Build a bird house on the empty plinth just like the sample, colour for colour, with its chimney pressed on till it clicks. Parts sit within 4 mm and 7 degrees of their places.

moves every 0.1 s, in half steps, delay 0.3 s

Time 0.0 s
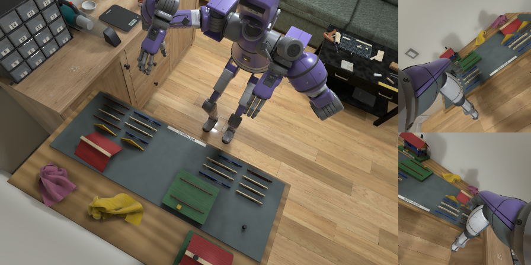C562 R475677420500600500447500415096t515488623i521606624m504606625r487607622e465681489 L571677379500600500553500585096t515512623i521394624m504394625r487393622e641673376

hold
R500496500 L500496500
R500488500e501484504 L500488500e500490502
R502476500e501470508 L500476502e502478502
R502466502e502458512 L500466502e501466504
R500458502e503456508 L502460500500500500500e501462504
R500446500498500500500e503446506 L500446500e499452504
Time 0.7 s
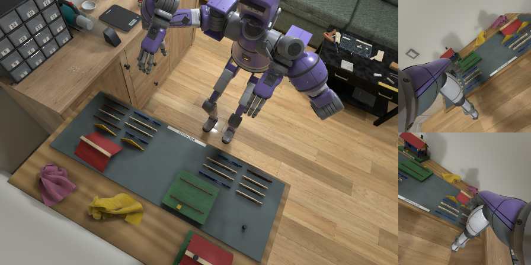C562 R475675419500600500447500415096t515488623i521606624m504606625r487607622e465680489 L571675379500600500553500585096t515512623i521394624m504394625r487393622e640672377

R500446500e503446504 L500446500e496454503
R500448502e503450504 L500450500e497456504
R500454500e503454504 L500456500498500500500e499458504
R500454500500500502500e505452505 L500454502e499456506
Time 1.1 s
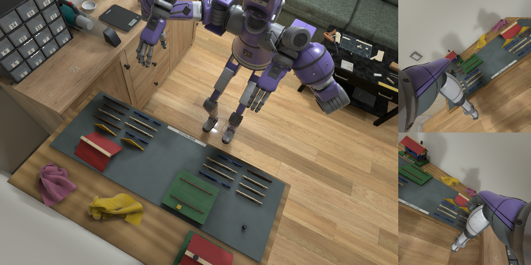C562 R476667420500600500447500415096t515488623i521606624m504606625r487607622e465670490 L571667379500600500553500585096t515512623i521394624m504394625r487393622e641664378

R500454500e505450507 L502452502e501456506
R502452500e505448509 L502452500e501456506
R502450500e505448509 L500450500e499456506
R500460500e505458509 L500460500e501464506
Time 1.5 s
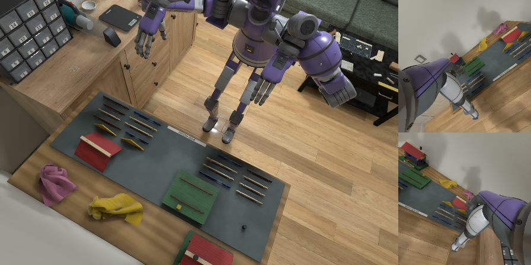C562 R475655420499600499447499415096t515488623i521606624m504606625r487607622e466660491 L571655379500600499553501585096t515512623i521394624m504394625r487393622e640654379

R500458502e505456509 L500458502500500502500e503464506
R500456502498500500500e507454511 L500456500e503460508
R502450502e507448511 L502452500e501454510
R500460500e507454511 L502460500e503460510
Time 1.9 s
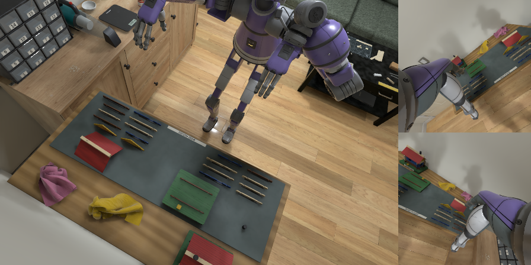C562 R476646420499600499447499415096t515488623i521606624m504606625r487607622e468649492 L571646380500600499553501585096t515512623i521394624m504394625r487393622e640645380

R500460500e509452509 L500460502e503460510
R500458500e511450512 L500458502e502458512
R502454500e512446514 L500456500498500500500e502456514
R500462500e512450514 L500460500e504460517
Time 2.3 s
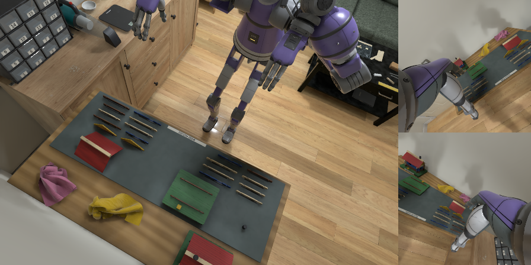C562 R476637420499600499447498415096t515488623i521606624m504606625r487607622e469639495 L571638380499600499553501585096t515512623i521394624m504394625r487393622e640637382

R498464500e514450516 L498464500500500500500e506462519
R498470498e516452518 L498470498e507466521
R498482498502500500500e516460516 L499482496502500498500e507476521
R499496496e511478510 L499494496e500492512
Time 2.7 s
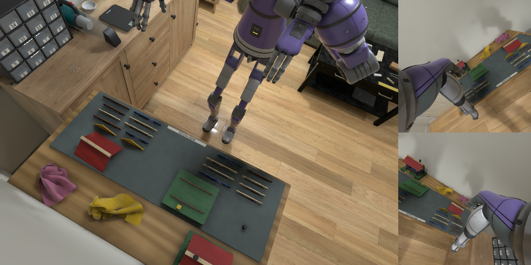C562 R476627420499600499447499415096t515488623i521606624m504606625r487607622e471628497 L571627380499600498553502585096t515512623i521394624m504394625r487393622e641628385

R497506496502500498500 L499504496502500498500e496506503
R496508497 L498506498
R500494500
hold
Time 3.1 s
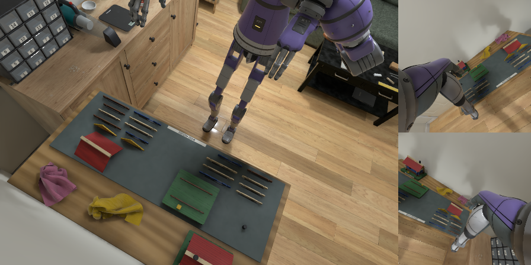C562 R476625420500600500447500415096t515488623i521606624m504606625r487607622e474620500 L571625379500600500553500585096t515512623i521394624m504394625r487393622e642623389

hold
B502500500
B508502501
B519505503
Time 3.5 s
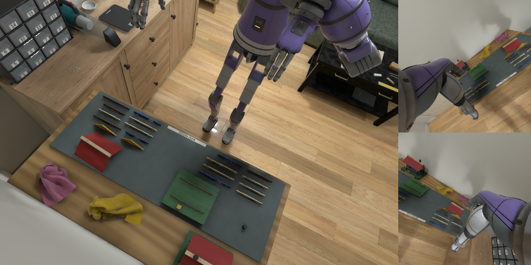C562 R475625419500600500447500415096t515488623i521606624m504606625r487607622e474620500 L571625379500600500553500585096t515512623i521394624m504394625r487393622e641624388

B531508505
B541510507
B550512508
B557514509
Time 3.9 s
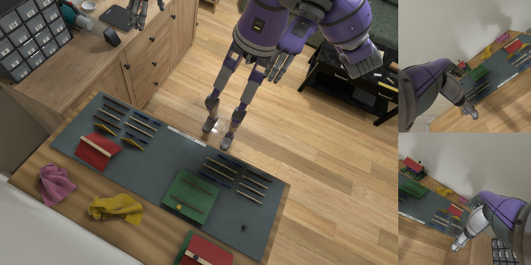C562 R474624415500600500447500415096t515488623i521606624m504606625r487607622e473620496 L570624375500600500553500585096t515512623i521394624m504394625r487393622e641624385

B563515509
B565516510
B565516510
B563516510
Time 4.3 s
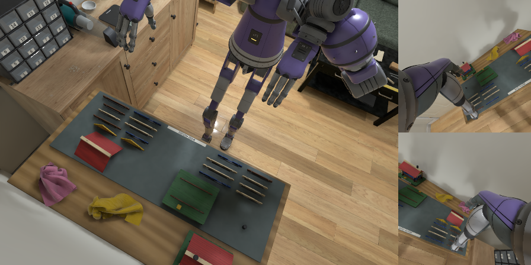C562 R469625390500600500449500414096t515488623i521606624m504606625r487607622e467620474 L566625353500600500551500586096t515512623i521394624m504394625r487393622e637624367

B562515510
B556514509
B547512508
B538509506
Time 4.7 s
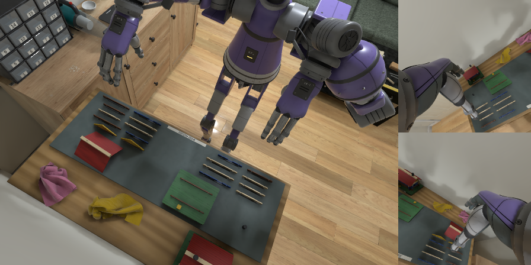C562 R464625360500600500452500412096t515488623i521606624m504606625r487607622e459620443 L561625325500600500548500588096t515512623i521394624m504394625r487393622e632624341

B528506504
B516504502
hold
hold
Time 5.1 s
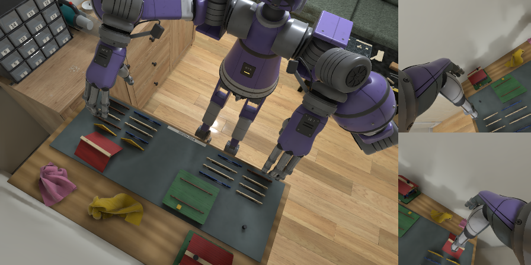C562 R460625337500600501454501411096t515488623i521606624m504606625r487607622e453620419 L559625304500600501546499589096t515512623i521394624m504394625r487393622e629624321

hold
hold
hold
hold
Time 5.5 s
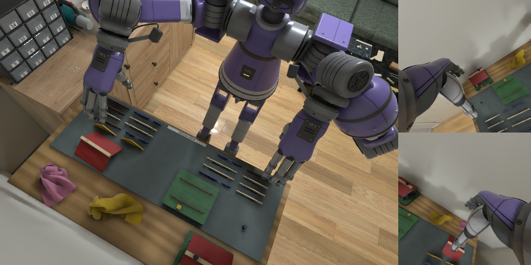C562 R460625335500600500454500411096t515488623i521606624m504606625r487607622e452620415 L558625302500600500546500589096t515512623i521394624m504394625r487393622e628624318

hold
hold
hold
hold
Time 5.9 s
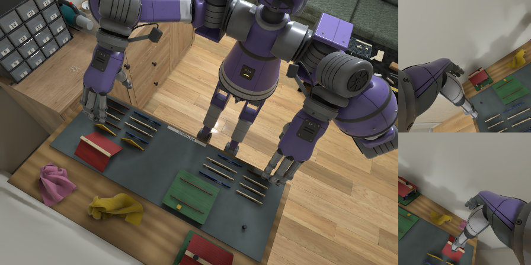C562 R460625335500600500454500411096t515488623i521606624m504606625r487607622e452620415 L558625302500600500546500589096t515512623i521394624m504394625r487393622e628624318

hold
hold
Li501500500r500513502
Li502500500m501500500r501546492
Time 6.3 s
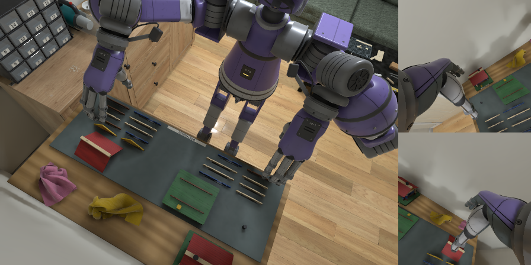C562 R460625335500600500454500411096t515488623i521606624m504606625r487607622e452620415 L558625303500600500546500589096t515512623i521394624m504394625r487393622e628624318

Li502500500m502500500r502561468
Lm502500500r502548450
Lr502520459
hold
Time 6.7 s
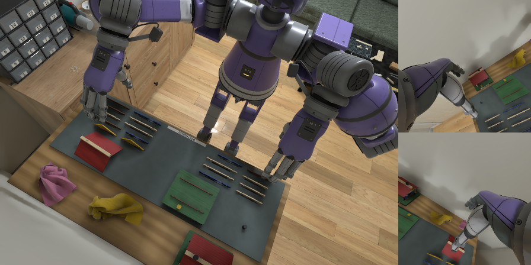C562 R460625335500600500454500411096t515488623i521606624m504606625r487607622e452620415 L558625303500600500546500589096t515512623i523395624m505394625r488428619e628624318

Lr501501493
Lr500499495
Lr500499496
Ri501500500r500487501
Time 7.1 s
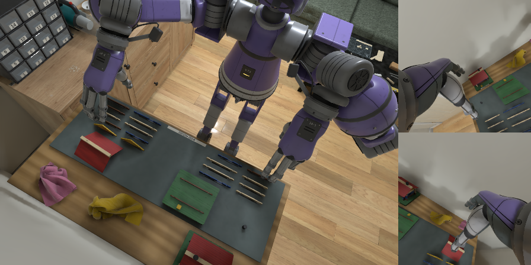C562 R460625335500600500454500411096t515488623i521606624m504606625r487607622e452620415 L558625303500600500546500589096t515512623i523394624m506394625r490461571e628624318

Ri502500500m501500500r500460494
Ri502500500m502500500r502440468
Rm502500500r503451451
Rr503478454
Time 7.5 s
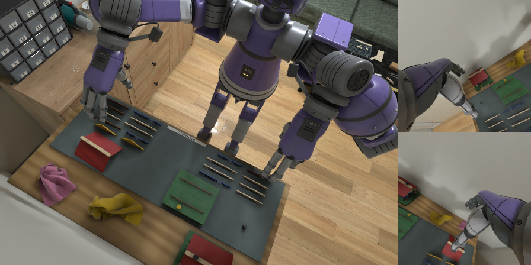C562 R460625335500600500454500411096t515488623i522605624m504606625r487598622e452620415 L558625303500600500546500589096t515512623i523394624m506394625r490460566e628624318

hold
hold
hold
R502502500
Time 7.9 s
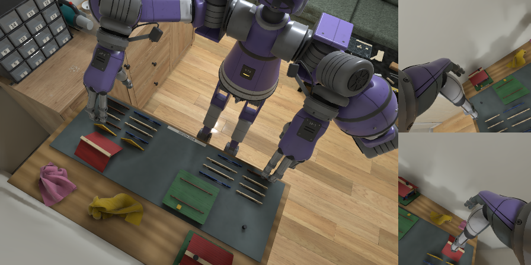C562 R460625335500600500454500411096t515488623i523606624m506606625r490540575e452620415 L558625303500600500546500589096t515512623i523394624m506394625r490460566e628624318

R508504497499498496500
R517510492498496488500
R530514488494492481500
R542520486494490473500
R554522485492490467500
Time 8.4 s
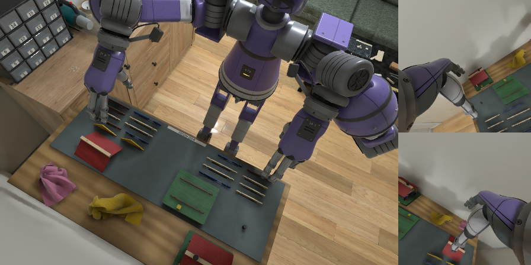C562 R460625335500600500454500411096t515488623i523606624m506606625r490540566e452620415 L558625303500600500546500589096t515512623i523394624m506394625r490460566e628624318

R566522487492488457500
R576518488491488448500
R584510493490488440500
R589500498491488430500
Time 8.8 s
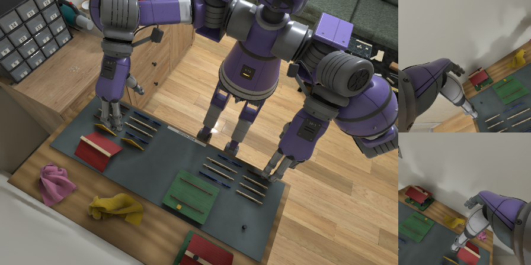C562 R468628332517599497460504409096t515488623i523606624m506606625r490540566e452625415 L558625303500600500546500589096t515512623i523394624m506394625r490460566e628624318

R586486504494490423500
R581472511498492413500
R572456518501494403500
R553440525504494396500
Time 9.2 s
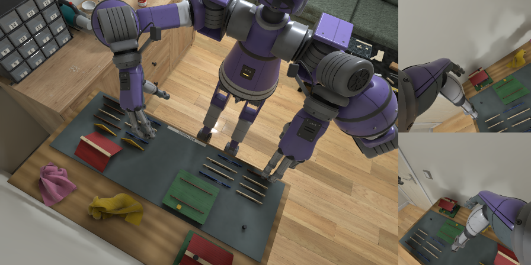C562 R489630330559581494473512405096t515488623i523606624m506606625r490540566e452634415 L558625303500600500546500589096t515512623i523394624m506394625r490460566e628624318

R526426530509496390500
R496418532516498385500
R462418529520498382500e517566541
R428424529525498376500e520566549
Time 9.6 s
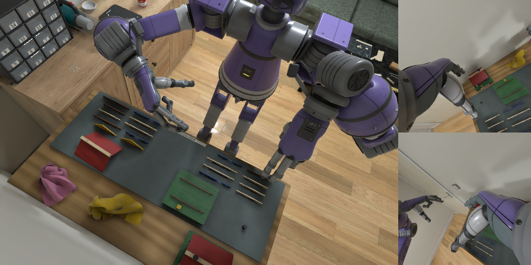C562 R505620334596527497490525404096t515488623i523606624m506606625r490540566e453647419 L558625303500600500546500589096t515512623i523394624m506394625r490460566e628624318

R394442526529498375500e523564554
R368466525531496373500e526562558
R345492524534494371500e528558562
R331524524534492369500e531554567
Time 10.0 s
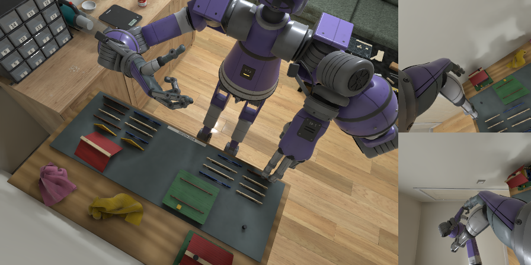C562 R501602339589455497514535407096t515488623i523606624m506606625r490540566e457661427 L558625303500600500546500589096t515512623i523394624m506394625r490460566e628623318

R333558524533490373500e535546567
R343588527533488373500e539542568
R359618529532488371500e545542567
R380646534528488371500e550542565
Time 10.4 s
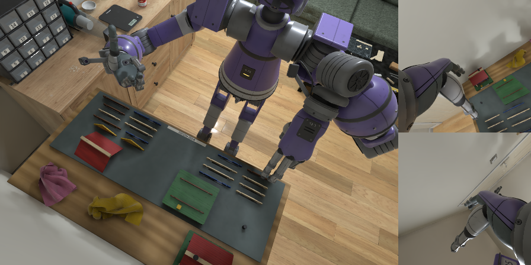C562 R469594344520404480547527416096t515488623i523606624m506606625r490540566e462672441 L558625302500600500546500589096t515512623i523394624m506394625r490460566e628624318

R405662546523490372500
R428674557521490374500
R455670565518494381500
R472678573520500380500e552510566
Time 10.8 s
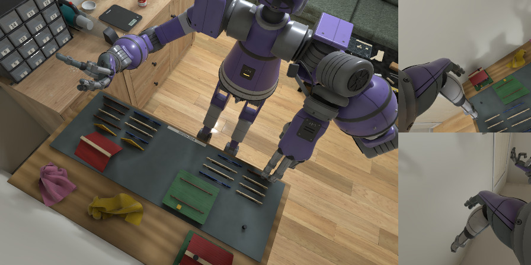C562 R432619350435439455564487425096t515488623i523606624m506606625r490540566e470680455 L558625303500600500546500589096t515512623i523394624m506394625r490460566e628624318

R480674574525506386500e539500556
R484660573530512397500e518486545
R490640571530516409500e503478535
R498624576530520415500e498476530
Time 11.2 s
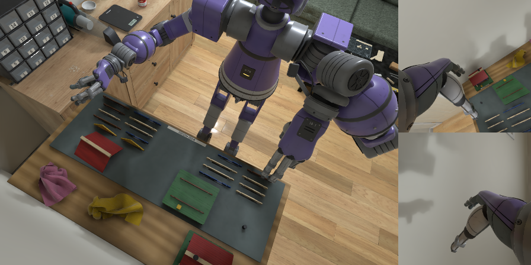C562 R420659363417519447538450422096t515488623i523606624m506606625r490540566e481683470 L558625303500600500546500589096t515512623i523394624m506394625r490460566e628624318

R504604575526522425500e497478526
R510584572525524435500e495478522
R515566565524522445500e494480517
R515550556520520454500e494480515
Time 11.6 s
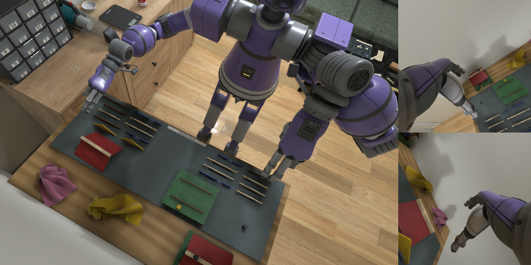C562 R419692379447577465495455411096t515488623i523606624m506606625r490540566e483679479 L558625302500600500546500589096t515512623i523394624m506394625r490460566e628624318

R516540549517518462500e494484511
R513526540512516469500e497486510
R510520530509512477500
R506512519508508487500
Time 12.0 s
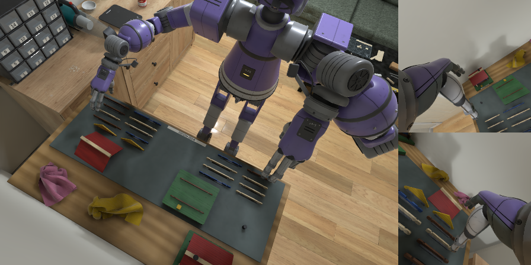C562 R423708393480597485466479408096t515488623i523606624m506606625r490540566e482675483 L558625303500600500546500589096t515512623i523394624m506394625r490460566e628624318

hold
R502502502502500498500
hold
hold
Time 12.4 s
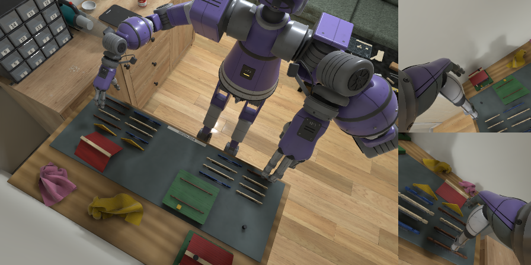C562 R426713400496600493455492411096t515488623i523606624m506606625r490540566e482673484 L558625303500600500546500589096t515512623i523394624m506394625r490460566e628623318

Rt500502501i500494501m500497500 L502508502t500497501i500506501m500503500
R500502500t500508501i500489501m500492500 L505518505t500492501i500511501m500508500e520502505
R500504500t500511501i500486501m500488500 L511534508t500488501i501514501m500512500e537502509
R500506500t500512501i501488500m500488500 L517546512t500489500i501512500m500512500e547506512
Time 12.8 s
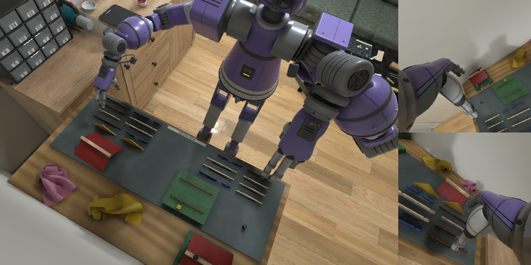C562 R426713401497600494455493411096t515488623i523606624m506606625r490540566e482673485 L558625303500600500546500589096t515512623i523394624m506394625r490460566e628623318

R500510500t500512500i501489500m500488500 L520562515500500500500t500489500i500511500m500512500e549522513
R500510500t500512500i500489500m500488500 L520568515498500502500t500488500i500511500m500512500e546532514
R500510500t500511500i500488500m500488500 L520572513t500486500i500511500m500512500e546536516
R500508500t500511500i500488500m500488500 L520570513t500488500i500512500m500512500
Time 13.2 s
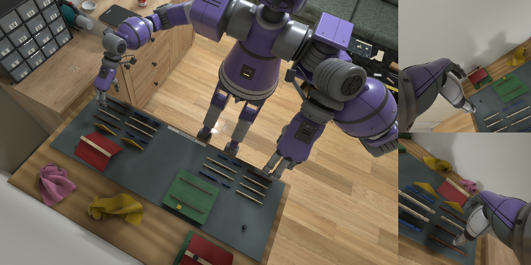C562 R426714401497600494455493411078t515499624i523590626m506594625r490540566e482673484 L560631304500600500546500589077t515500624i524410626m506406625r490460566e635625319

R500510500t500510500i500488500m500488500 L520574513500500500500t500490500i500512500m500512500
R500510500t500510500i500487500m500488500 L520574513t500491500i500513500m500512500
R500510500t500510500i500494500m500488500 L521572511498500502500t500491500m500512500
R500510500t500510500i500493500m500493500 L519574509t500490500i500507500m500507500
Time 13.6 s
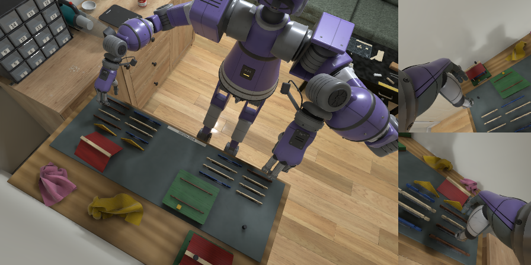C562 R426716401497600494455493411048t515513625i524575626m506579625r490540566e482674484 L565646307499600499546501589047t515485624i524424626m506421625r490460566e644631323

R500510500t500510500m500495500 L519574507t500491500m500505500
R500510500t500504499i499495499m500497499r500500499 L519574507t500496499i499504499m500503499
R500510500t501516495i498491497m500489497r500500497 L519574507t501485495i498509497m500510496r500500498
R500510500498500500500t500501500i500500499m500499500r499500500 L518572504498498502500t500499500i500500499m500501500r500500499
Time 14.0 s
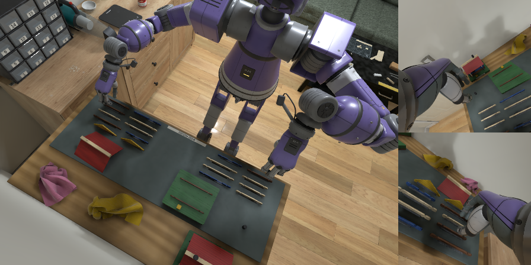C562 R426718401497600494455493411023t515526625i524564626m506564626r490540566e483674484 L569662309499600498546503589022t515474625i524437626m506436625r490460566e653638328

R500510500t501509498i500497499m500497499r500500499 L519572507t501491498i500503499m500503499r500500499
R500510500t499494502i501505501m500504501r500500502 L521572509t499506502i501495501m500496502r500500501
R500510500t499496501m500502501r500500501 L523574511t500499500i500500501m500501500
R500510500 L523574511498500502500t499505502i501496501m500498501
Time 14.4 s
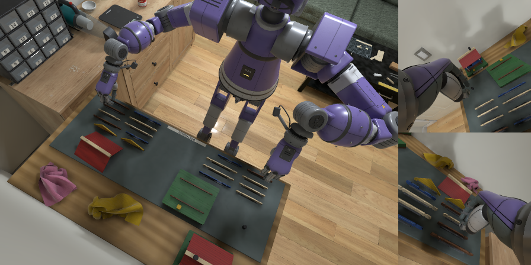C562 R426720401497600494455493411003t516538622i523556624m506557624r490540565e483675484 L573677310498600497546503589004t516462622i523444624m506443623r490460565e660642334

R500510500i500501501 L522572515i500498501
R500510500 L524572517
R500510500 L525572522498500500500
R500510500 L527574524e516502518
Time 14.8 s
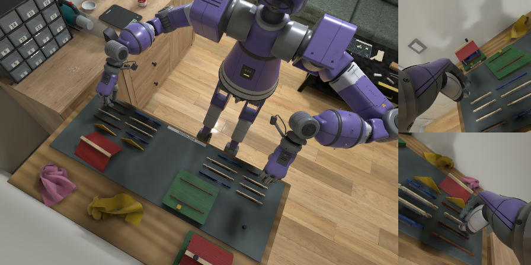C562 R426722401497600493455492411012t515533624i524561625m506560625r490540566e484676484 L577693312498600496545504589008t515464623i523441625m506441624r490460566e666644339

R500510500 L528574534
R500510500 L529572542498500502500
R500516500 L528574544
R500518500 L525570536
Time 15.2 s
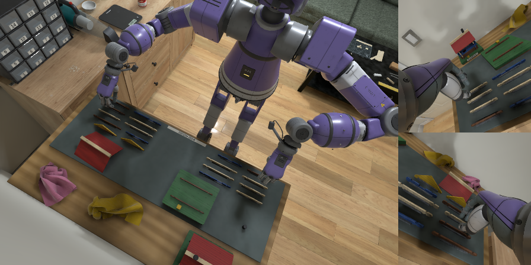C562 R426724401497600493455493411013t515533624i524561626m506561625r490540566e484676483 L582706316498600495546505589013t515467625i523439626m506440625r490460566e669646344

R500522500 L517560522
R500522500 L511550512
R500520500 L503534504
R500516500 L502522502
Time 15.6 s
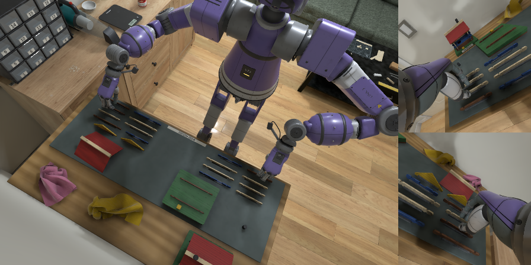C562 R426727401497600493455493411013t515533624i524561626m506561625r490540566e485677483 L588723325497600494546507589013t515467625i523439626m506440625r490460566e672649348

hold
hold
hold
hold
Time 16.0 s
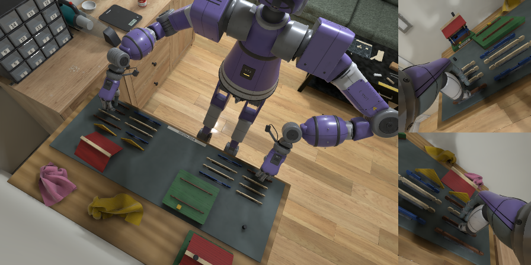C562 R426731401497600493455493411013t515533624i524561626m506561625r490540566e485679482 L589731327497600494546507589013t515467625i523439626m506440625r490460566e671652349

hold
R502506500
R502512500
R502520500
R502524500502502500500t500502500i500496500m500497500
R500522498t500504500i500494500m500495500
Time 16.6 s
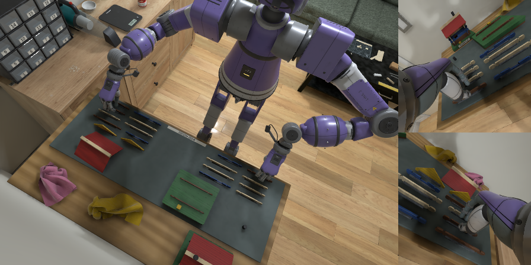C562 R426732401497600493455492411013t515533624i524561626m506561625r490540566e486679482 L590731327497600494545507589013t515467625i523439626m506440625r490460566e671652349

R500514498t500504500i500494500m500495500
R500508500t500504501i500494500m500495500
Rt500504501i500495500m500495500
R500500500t500503500m500498500
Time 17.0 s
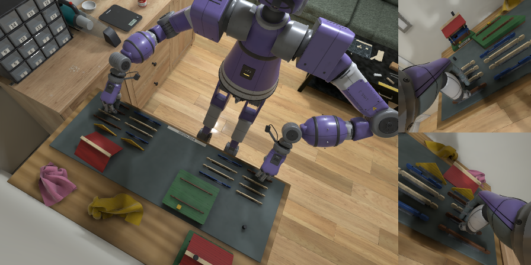C562 R427737401497600494454493411006t515535624i524556626m506557625r490540566e486680481 L590731327497600494545507589013t515467625i523439626m506440625r490460566e671652349

Rt501505498i499496498m500498498
Rt501510496i498494497m500495497r500500497
Rt501513495i498493497m499493496
R500494502i498493497r500500497
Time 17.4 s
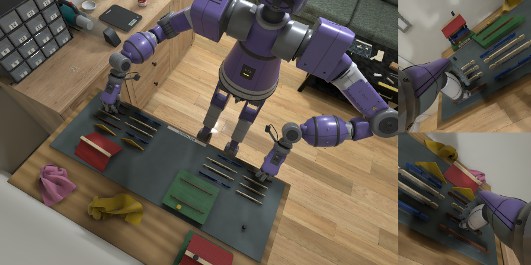C562 R427737401497600494454493412001t515537625i524553627m506554626r490540566e486681480 L590731327497600494545507589013t515467625i523439626m506440625r490460566e671652349

R502486500r500500497
R507474493500496500500i498492497m500494497
R514462484500490500500t502511496r500500497
R529454464500482500500
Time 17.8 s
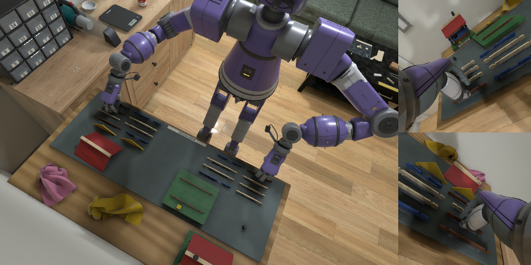C562 R427737401497600494454493412000t515539624i524553626m506554625r490540563e486680480 L590731327497600494545507589013t515467625i523439626m506440625r490460566e671652349

R545454448500474500500r500501497
R562458428500464498500
R572464413498456498500
R579472408498454500500r500501498
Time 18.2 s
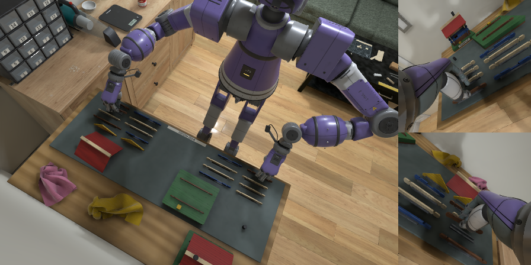C562 R430730397497600494460493409000t515539624i524552626m506553625r490540560e484678481 L590731327497600494545507589013t515467625i523439626m506440625r490460566e671652349

R581476406500454500500
R582478404500452500500e465510427
R582482404498452498500e473520414
R582486404498452498500e482524407
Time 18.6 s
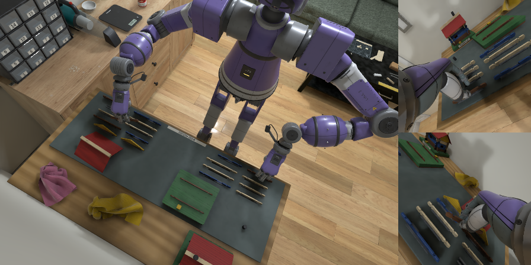C562 R447722378499600493492493401000t515539624i524552626m506553625r490542557e476676475 L590731327497600494545507589013t515467625i523439626m506440625r490460566e671652349

R584488402498452500500e490524396
R584490402498452500500e499524387 L500500498
R584496402498452498500
R584500402498452498500
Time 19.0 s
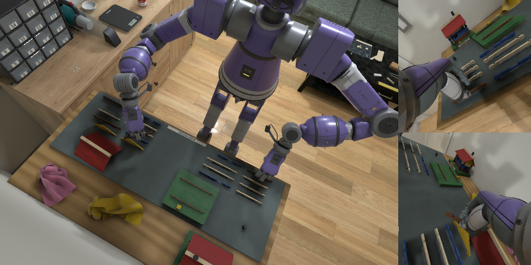C562 R464718357502600494527493404000t515539624i524552626m506553625r490542556e470679457 L590731327497600494545507589013t515467625i523439626m506440625r490460566e671653349

R582502404498452500500
R584508402500452500500
R584510404500454500500
R577514411498456502500
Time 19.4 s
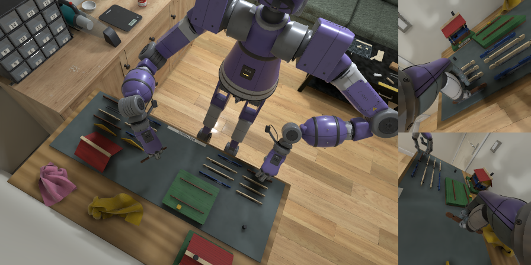C562 R482718337505600494559493419000t515539624i524552626m506553625r490542556e471683433 L590731327497600494545507589013t515467625i523439626m506440625r490460566e671652349

R569520421498462502500
R552524440500472500500
R536526458500480500500
R517522478498488500500
